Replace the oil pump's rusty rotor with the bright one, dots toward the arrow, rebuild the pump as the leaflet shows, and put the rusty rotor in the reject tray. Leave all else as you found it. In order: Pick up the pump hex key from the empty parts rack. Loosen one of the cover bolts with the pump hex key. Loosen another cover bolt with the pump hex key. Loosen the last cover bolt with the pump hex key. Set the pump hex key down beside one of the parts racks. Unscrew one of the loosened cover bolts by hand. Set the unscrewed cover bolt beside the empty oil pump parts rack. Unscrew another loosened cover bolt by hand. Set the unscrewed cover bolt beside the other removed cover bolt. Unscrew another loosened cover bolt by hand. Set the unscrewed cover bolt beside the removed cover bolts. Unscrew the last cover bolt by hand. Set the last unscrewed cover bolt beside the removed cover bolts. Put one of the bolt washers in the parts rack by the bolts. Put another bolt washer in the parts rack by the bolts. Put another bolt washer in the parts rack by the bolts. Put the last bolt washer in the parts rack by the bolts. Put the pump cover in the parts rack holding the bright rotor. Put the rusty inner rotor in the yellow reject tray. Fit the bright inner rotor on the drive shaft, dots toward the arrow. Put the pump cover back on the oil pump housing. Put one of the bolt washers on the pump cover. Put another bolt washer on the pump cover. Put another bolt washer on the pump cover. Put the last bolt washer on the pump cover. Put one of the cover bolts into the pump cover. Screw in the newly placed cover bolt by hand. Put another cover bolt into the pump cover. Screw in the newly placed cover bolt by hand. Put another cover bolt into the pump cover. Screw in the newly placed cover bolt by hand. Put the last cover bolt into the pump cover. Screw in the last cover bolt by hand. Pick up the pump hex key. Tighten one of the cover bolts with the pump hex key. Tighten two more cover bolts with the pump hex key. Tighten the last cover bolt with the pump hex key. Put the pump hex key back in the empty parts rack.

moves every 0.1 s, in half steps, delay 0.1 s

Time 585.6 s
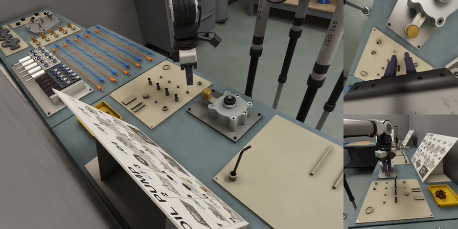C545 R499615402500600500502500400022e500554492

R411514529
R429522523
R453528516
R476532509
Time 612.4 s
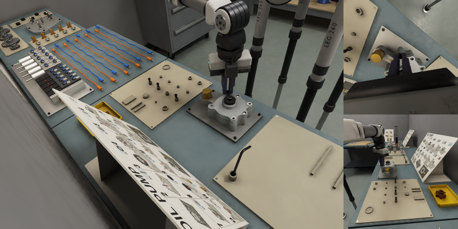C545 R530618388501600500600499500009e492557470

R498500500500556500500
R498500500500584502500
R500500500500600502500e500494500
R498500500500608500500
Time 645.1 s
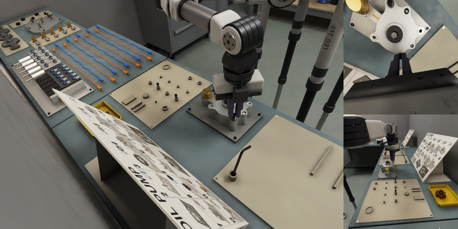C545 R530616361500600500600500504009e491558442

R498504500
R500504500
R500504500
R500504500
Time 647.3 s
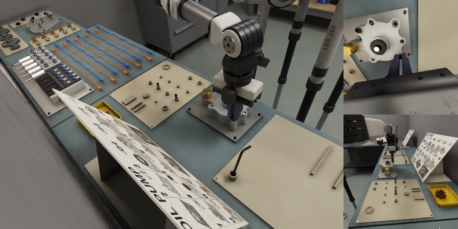C545 R530618361500600500568500426009e491556442

R498502500500594502500
R498502500500594502500
R498504500500594500500
R498502500500594500500
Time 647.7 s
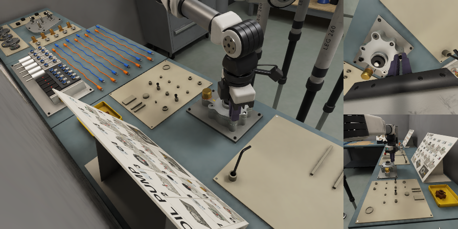C545 R530618360500600500504500400009e491553442

R498502500500594500500
R498504500500594500500
R498502500500594500500
R498502500502594500500
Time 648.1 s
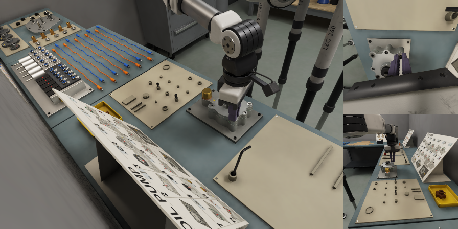C545 R530618360501600500438500421009e492550442

R498502500502594500500
R498504500500594502500
R498502500500594502500
R498502500500594500500
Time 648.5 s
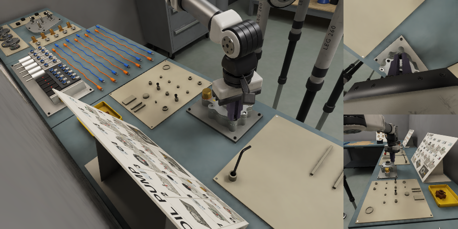C545 R530618360501600500402501480009e493546442

R498502500500594500500
R498504500500594500500
R498502500500594500500
R498502500502594500500
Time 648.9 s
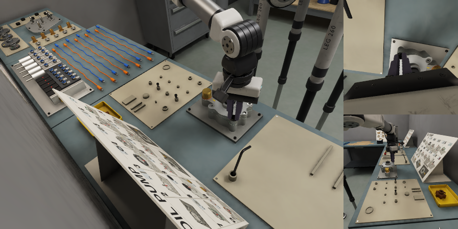C545 R530618360501600500412501548009e494542442

R498504500502594500500
R498502500500594502500
R498502500500592502500
R498502500500592500500
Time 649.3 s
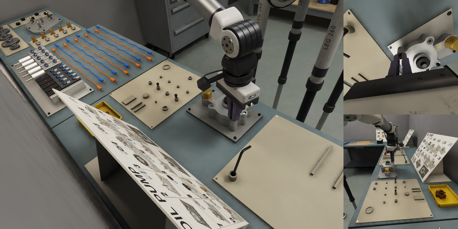C545 R530618361501600499465501594009e496536441

R498504500500594500500
R498504500502586500500
R498502500502572500500
R498502500500550500500
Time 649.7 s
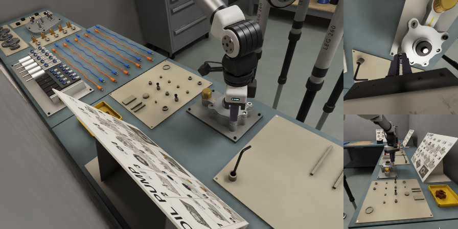C545 R530618361501600499531500595009e498531440

hold
hold
R498502500500500502500
hold
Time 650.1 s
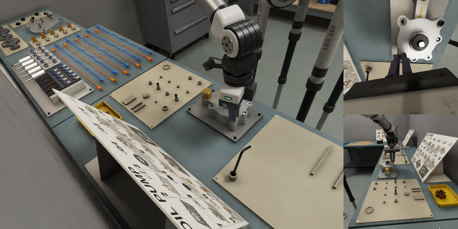C545 R530618361501600499552500586009e499529440

hold
R498502500500500500506
hold
hold
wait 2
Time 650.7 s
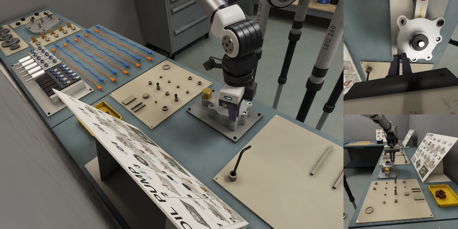C545 R530618361500600499552501585014e499529440

hold
R502500500500486500500e490524502
R500500500500462500500e472564509
R498500500500436500500e470576509
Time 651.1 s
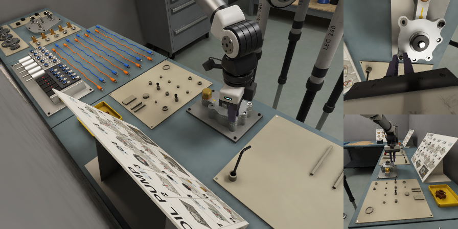C545 R530618361500600499549501587015e498531441

R498500500500412500500
R502500498500400500500
R502500498500396500500
R500502500500394500500
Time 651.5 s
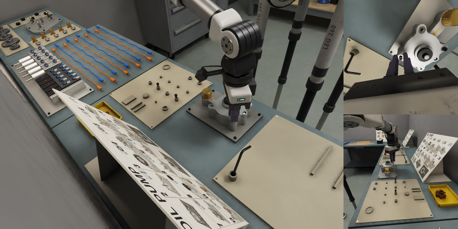C545 R529618361501600500490500599015e494542442

R500502500498394500500
R500500500498394500500e494526502
R500500500500394500500
R498500500500394502500e500508498
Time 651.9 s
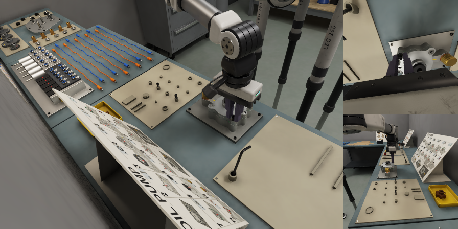C545 R529619360501600500422501562015e492547442

R500500500500394500500
R500498500500394500500
R500500500500396500500
R500500500500396500500
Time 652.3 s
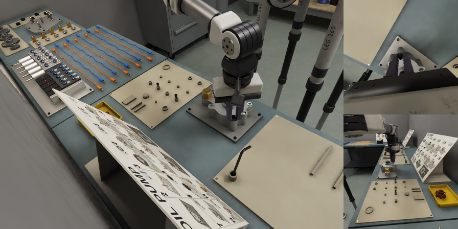C545 R529618360501600500401501487015e492550442

R500500500500394500500
R500500500500394500500
R500500500500394500500
R500500500500394500500
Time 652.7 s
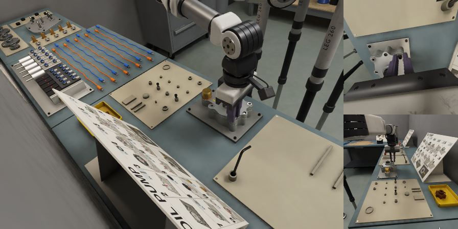C545 R529618360500600501440501420015e491553442

R500500500500394500500
R500500502500394500500
R500500502500394500500
R500498500500394500500
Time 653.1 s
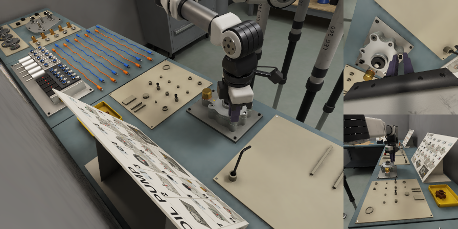C545 R530618360499600500515500401015e491555442

R500498498500396500500
R500500498500396500500
R500500500500394500500
R500500500500404500500
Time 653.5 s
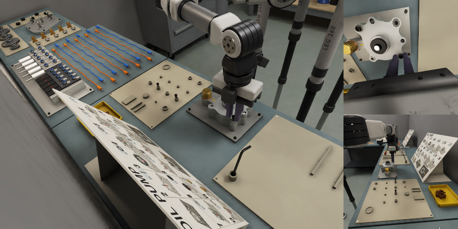C545 R530618360499600500581500442015e491558442

R500502500500424500500
R500502500500450500500
R500500500500478500500
hold
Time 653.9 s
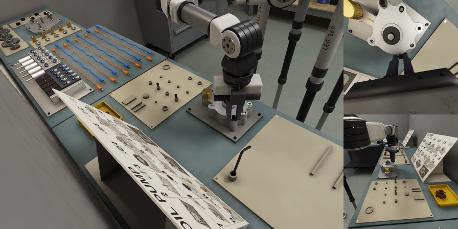C545 R529618360500600499600500495015e491559442

hold
R500500500500500500495
hold
R500500500500500500495
R500500500500502500496
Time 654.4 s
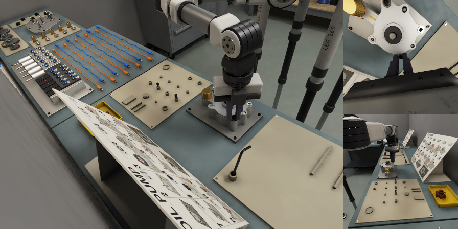C545 R530618360500600499600500498010e491559442

R498500500500502500497
hold
R498500500500500502497
hold
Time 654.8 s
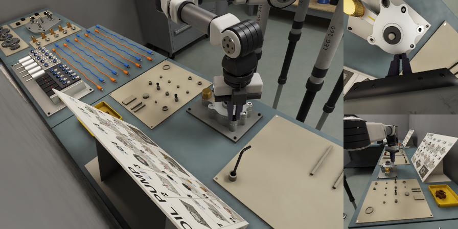C545 R530618360500600499600500497009e491559442

R498500500500504500500
R498500500500524500500
R498500500500550500500
R498500500500578500500
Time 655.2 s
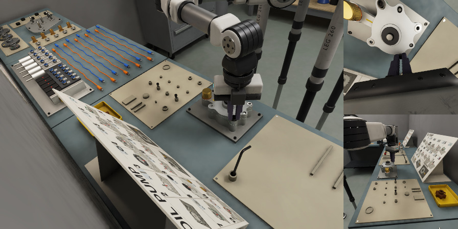C545 R530618360500600499599500485009e491559442

R498500500502598500500
R498500500502604500500e500492498
R498500500500606502500
R498500500500608502500
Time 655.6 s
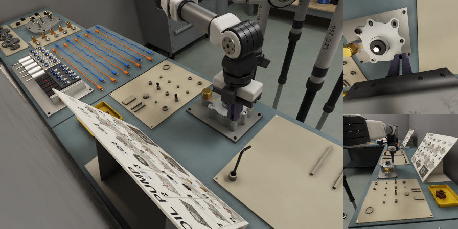C545 R530618360500600500565500424009e491557442

R498500500500608500500
R498500500500606500500
R498500500500606500500
R498500500500606500500
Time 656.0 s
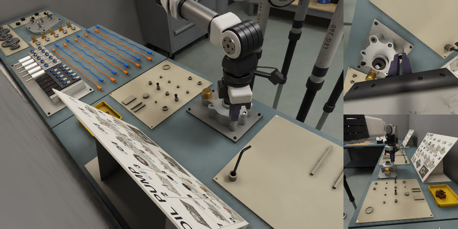C545 R530618360500600500490500401009e491555442

R498500500500606500500
R500500500500606500500
R500500500502606502500
R500502500502606500500
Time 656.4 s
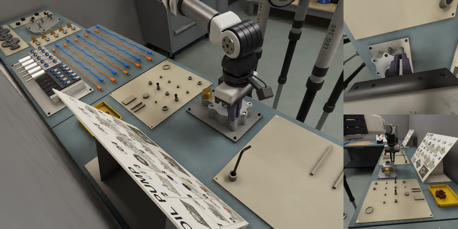C545 R530618360501600500421501438009e491551442

R498502500500606500500
R498502500500606500500e504490502
R498502500500606502500
R498502498500606502500
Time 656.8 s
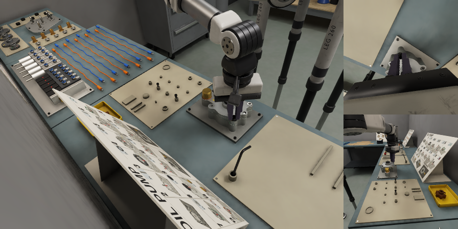C545 R530618361501600500401501513009e492548442

R498502498500606500500
R498502498500606500500
R498502498500606500500
R498502500500606502500
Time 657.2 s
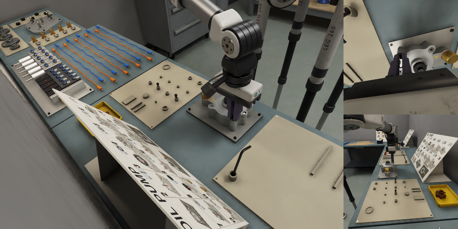C545 R530618361501600500440501580009e493544442

R498502500500606500500e506480498
R498500500502606500500
R498500498502602500500
R498500500500586502500
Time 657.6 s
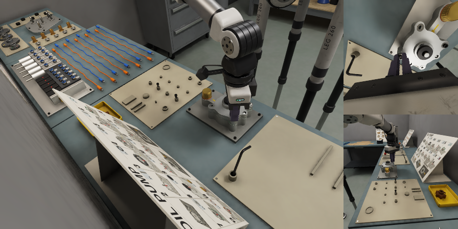C545 R530618361501600500516500599009e495539442

R498500500500564502500
R498500500500536500500
hold
hold
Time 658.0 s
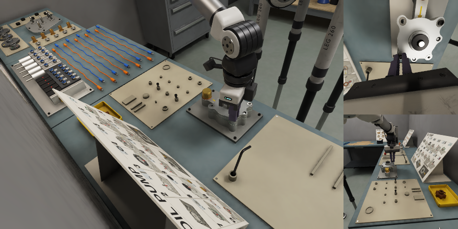C545 R530619361501600499553500585009e496535441

R498500500500498502506
hold
hold
hold
